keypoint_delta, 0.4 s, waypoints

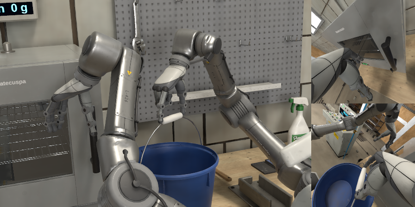R 35 348 1198, 5 100 -4, -73 1 -68, 58, tips 10 -1 134, 16 100 136, 7 47 74, -11 43 66. L -223 325 1033, 0 100 0, 90 0 -44, 104, tips 9 10 133, 25 -112 135, 6 -113 135, -11 -113 131. Camera 1651, -1 25 97, 100 4 0

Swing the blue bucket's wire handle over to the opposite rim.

R510501492489500489510499509t500508501i500492501m500500496r500501497 L500500500500500500500500500
